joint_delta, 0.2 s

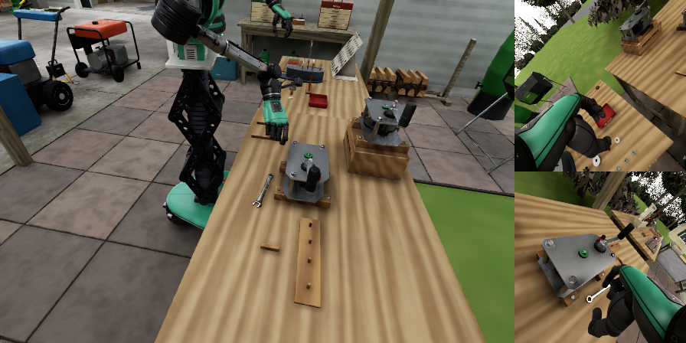R joints 3 92 -36 121 37 -79 125, 322 -472 978, 1 0 -100, 23 -97 0, 26, tips 16 19 106, 16 75 108, 6 43 74, -10 40 66, -21 39 59. L joints -4 147 -11 135 -41 7 171, 380 251 1173, 0 0 -100, -91 42 0, 36, tips 15 -22 124, 24 -72 125, 7 -73 125, -10 -40 66, -21 -39 60. Torso joints 424. Base. Camera 207 -1237 1447, 5 78 -62, 100 -2 5

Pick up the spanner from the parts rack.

R471582455527483623499507t499495502i499504501m500500500r500500500l500501499 L499501501500500499501499t500500500i500501500m500499500r500500500l500500500 B500500500
